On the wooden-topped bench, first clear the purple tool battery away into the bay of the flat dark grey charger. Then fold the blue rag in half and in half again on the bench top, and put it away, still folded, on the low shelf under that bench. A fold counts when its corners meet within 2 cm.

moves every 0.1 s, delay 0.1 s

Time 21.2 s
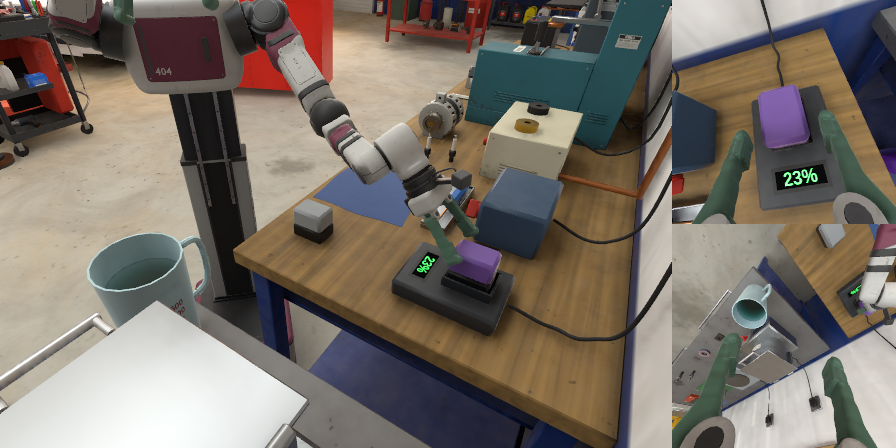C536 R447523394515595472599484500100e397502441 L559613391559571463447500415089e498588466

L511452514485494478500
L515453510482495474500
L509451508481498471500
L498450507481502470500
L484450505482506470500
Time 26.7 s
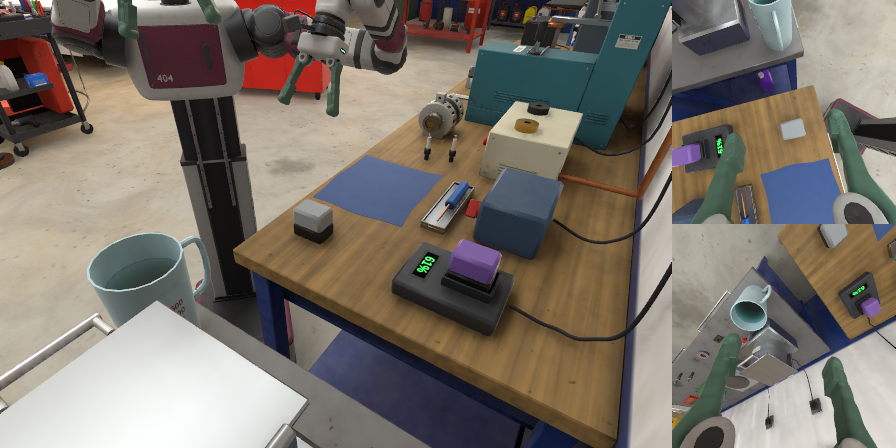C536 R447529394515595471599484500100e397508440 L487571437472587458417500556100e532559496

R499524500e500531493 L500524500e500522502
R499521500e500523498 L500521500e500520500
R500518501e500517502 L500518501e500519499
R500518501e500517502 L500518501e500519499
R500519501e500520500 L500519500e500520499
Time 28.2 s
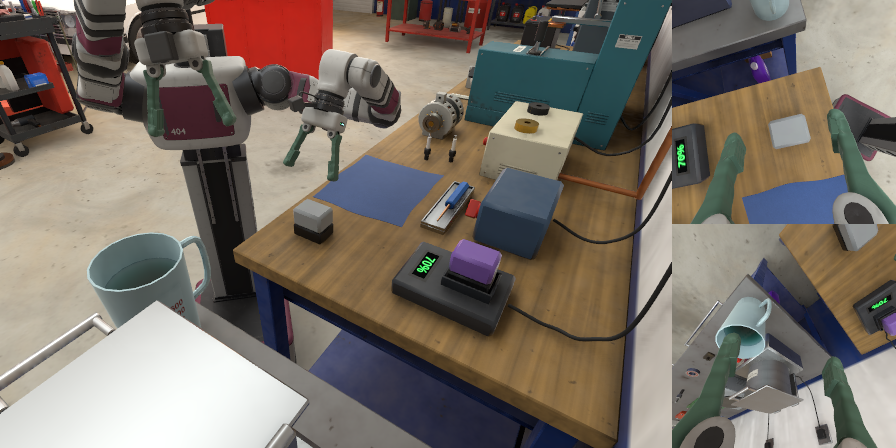C536 R447564394515595471599484500100e397545437 L487605437472587458417500556100e532593497

R500520501e500521500 L500521500e500521499
R500520500e500521500 L499520500e500521499
R500519500e500519500 L500519500e500520499
R500518500e500516502 L500518500e500519499
R500514500e501508508 L500514501e500517498
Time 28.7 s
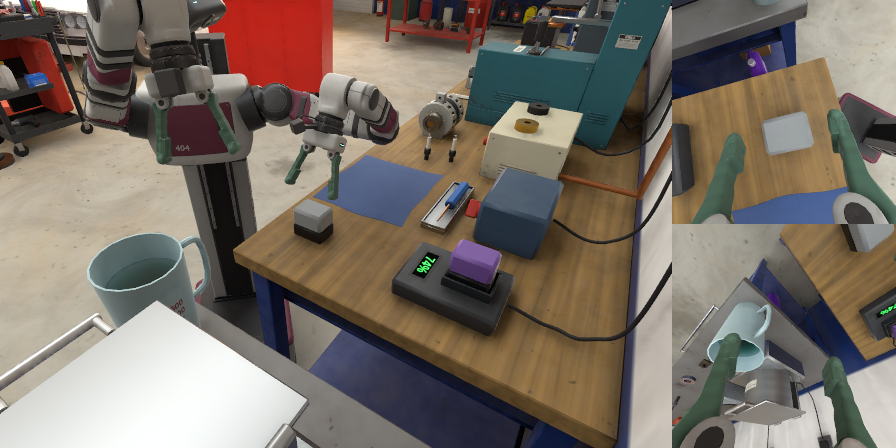C536 R447575394515595471599484500100e397556438 L487617436472587458417500556100e532604496

R499509501e500502509 L500509501e500512497
R499503501
hold
hold
hold
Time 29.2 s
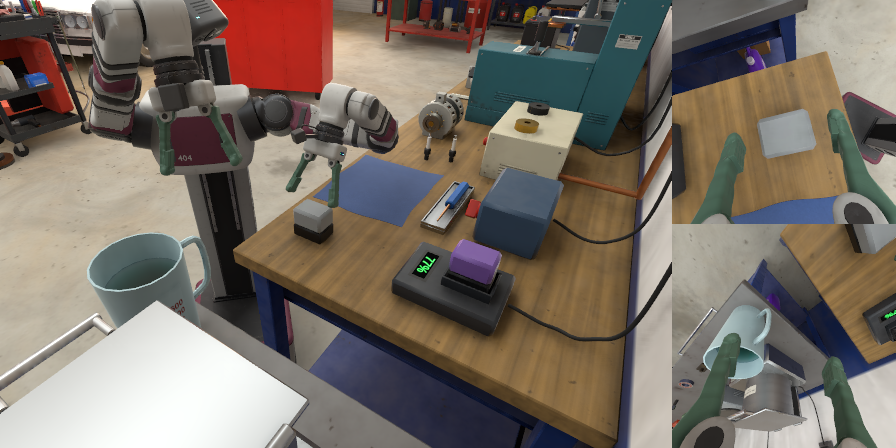C536 R447579394515595471599484500100e397558441 L487621437472586458417500556100e532609496

hold
L500510499
L500518499500499500500
L501520499
L501518500
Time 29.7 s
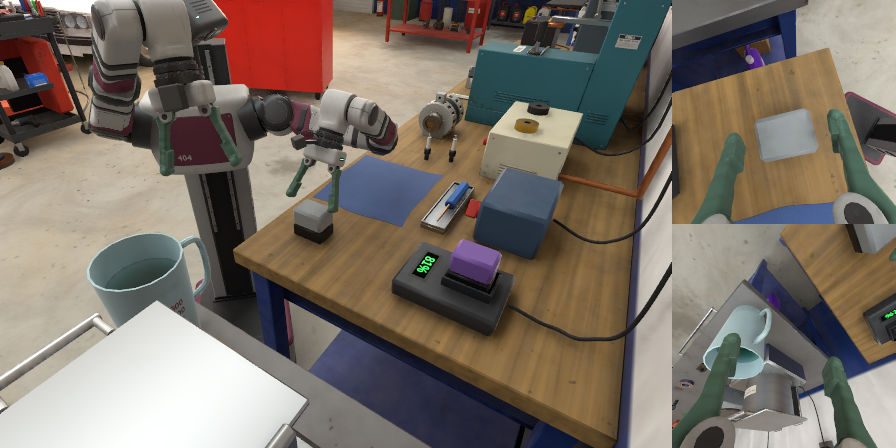C536 R447579394515595472599484500100e397558440 L487625436472587458417500555100e532612497

L500516500
L500514500
L500508500
hold
hold
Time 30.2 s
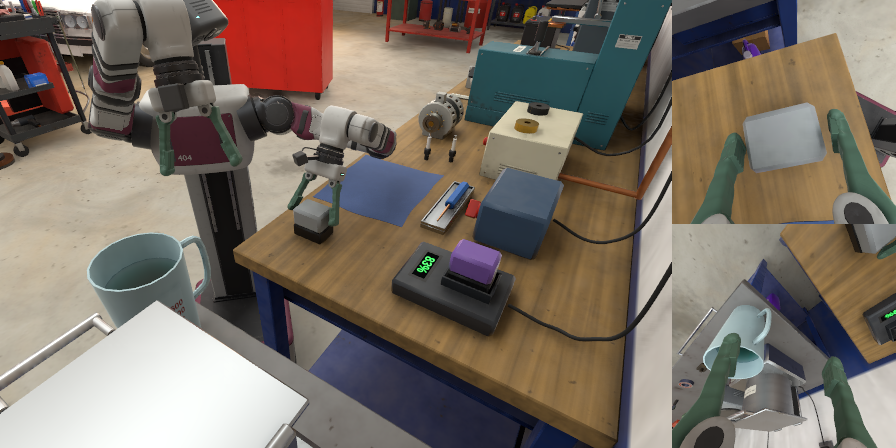C536 R447579394515595471599484500100e397558440 L487633436472587458416500555100e532616501

L500500500500500499460
L500500500500500499460
L499500500500500500460
hold
hold
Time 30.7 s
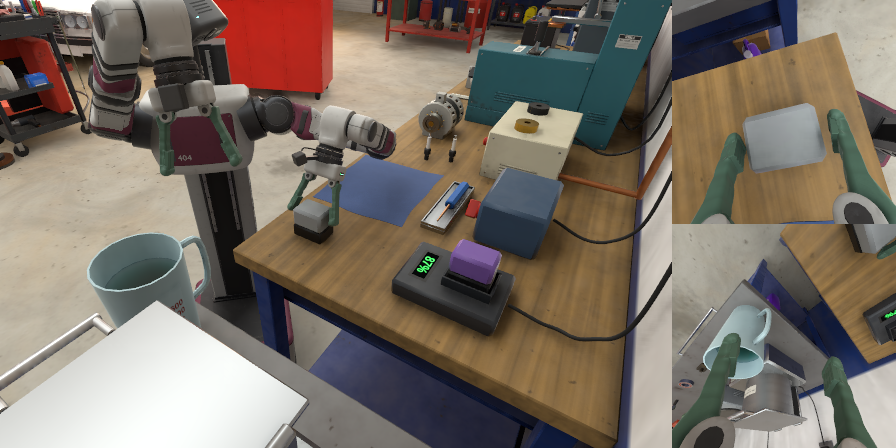C536 R447579394515595471599484500100e397558440 L487633436473587458416500555100e532616500

L500500500500500500460
L500500501500500500460
L500500500500500500490
L500500500500500500490
L500500500500500500490
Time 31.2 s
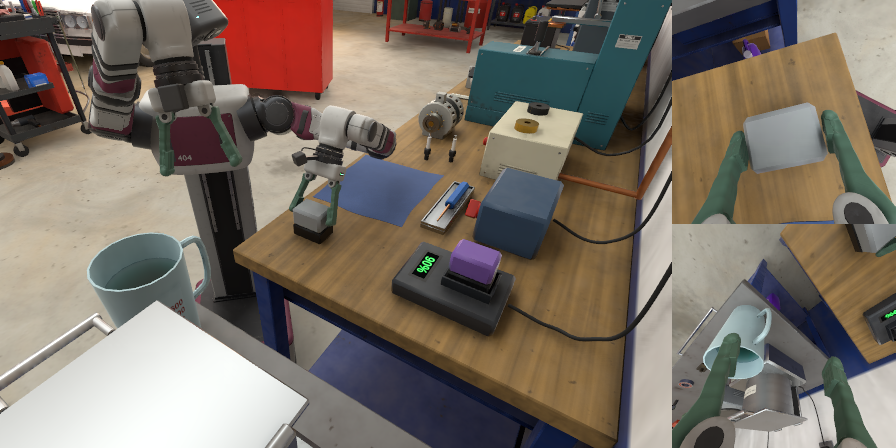C536 R447579394515595471599484500100e397558440 L487633436473587458416500555088e532616500

hold
hold
hold
hold
hold
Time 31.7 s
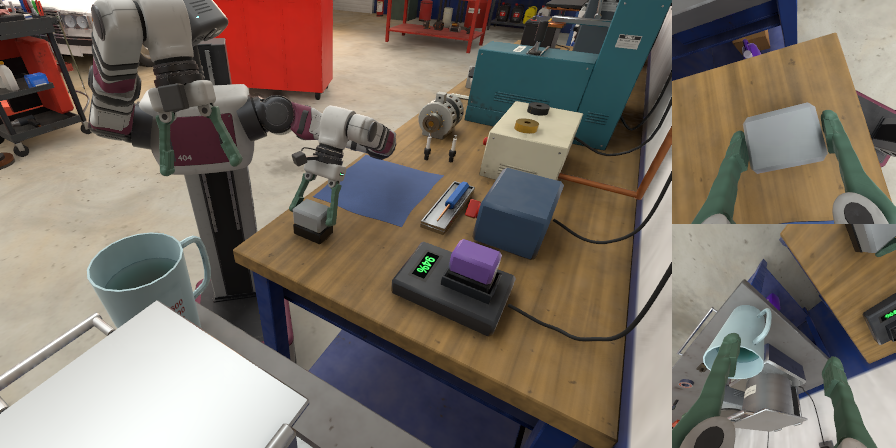C536 R447579394515595471599484500100e397558440 L487633436473587458416500555087e532616500

hold
hold
L500501500
hold
hold
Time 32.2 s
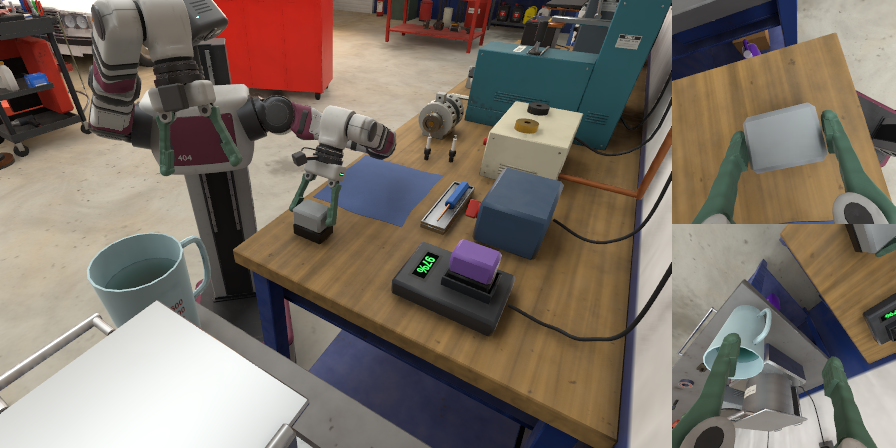C536 R447579394515595471599484500100e397558440 L487633436473587458416500555087e532616500

L503494496
L507488489
L512490480
L517495473
L520496469
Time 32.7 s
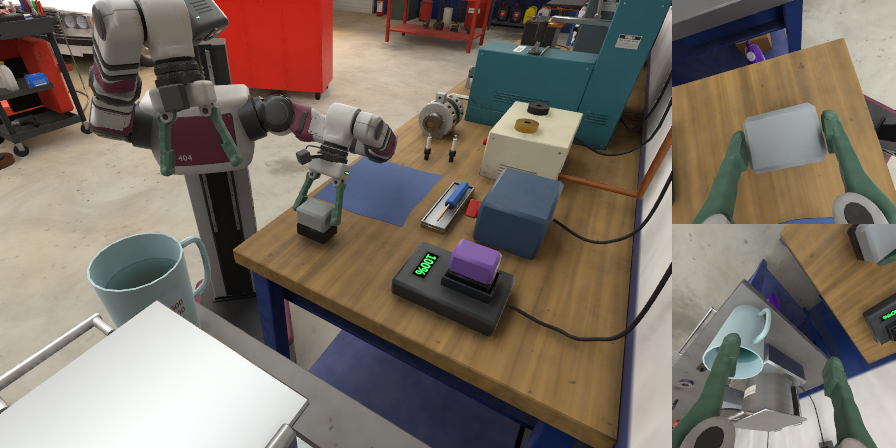C536 R447579394515595471599484500100e397558440 L491630431473587459417500555087e530617495

L521497466
L521498465
L521498465
L521498466
L522498466
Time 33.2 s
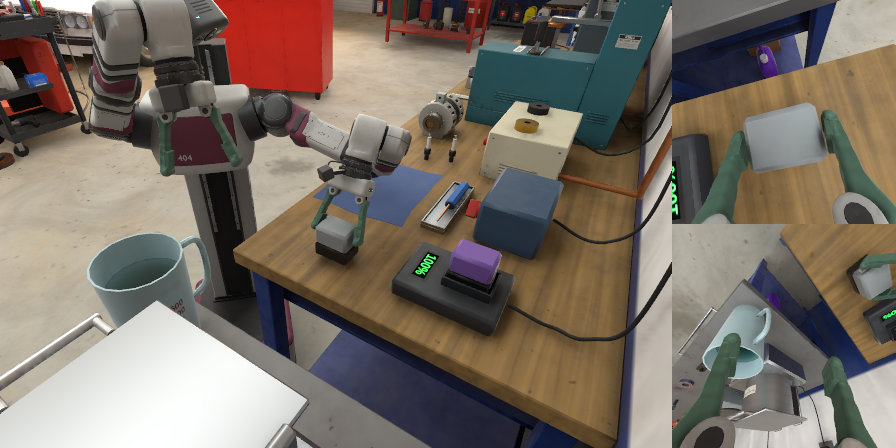C536 R447579394515595471599484500100e397558440 L503629410472587459417499555087e523619477

L522498466
L521499467
L517501473
L512503481
L508505489
